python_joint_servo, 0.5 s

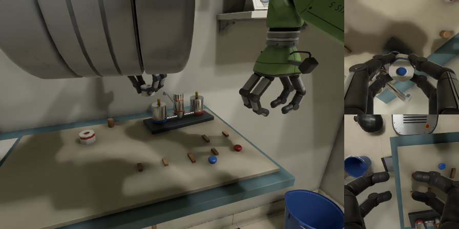R joints -13 -53 83 87 112 157 35, 345 -138 137, 0 0 -100, 0 100 0, 35, tips 19 -26 131, 18 25 131, -18 24 130, -18 -25 131. L joints -9 14 63 30 51 -136 -72, 589 115 150, -1 0 -100, 67 74 0, 19, tips 19 17 145, 18 -18 145, -18 -18 145, -18 18 145. Torso joints 790. Base. Camera -35 187 336, 89 -21 -41, -24 -97 -3
right.servo_j([-0.225, -0.929, 1.443, 1.514, 1.955, 2.742, 0.608])
right.gripper.move(0.035)
right.move_thumb(0.019, -0.026, 0.131)
right.move_index(0.018, 0.025, 0.131)
right.move_middle(-0.018, 0.024, 0.130)
right.move_ring(-0.018, -0.025, 0.131)
left.servo_j([-0.163, 0.242, 1.101, 0.516, 0.887, -2.373, -1.258])
left.gripper.move(0.019)
left.move_thumb(0.019, 0.017, 0.145)
left.move_index(0.018, -0.018, 0.145)
left.move_middle(-0.018, -0.018, 0.145)
left.move_ring(-0.018, 0.018, 0.145)
torso.move(0.790)
base.move(0.000, 0.000, 0.000)

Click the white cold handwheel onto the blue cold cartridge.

right.servo_j([-0.224, -0.930, 1.443, 1.515, 1.956, 2.742, 0.608])
left.servo_j([-0.224, 0.292, 1.047, 0.503, 0.861, -2.328, -1.267])
left.gripper.move(0.005)
left.move_thumb(0.018, 0.001, 0.138)
left.move_index(0.019, 0.008, 0.133)
left.move_middle(-0.017, 0.007, 0.134)
left.move_ring(-0.017, -0.008, 0.133)
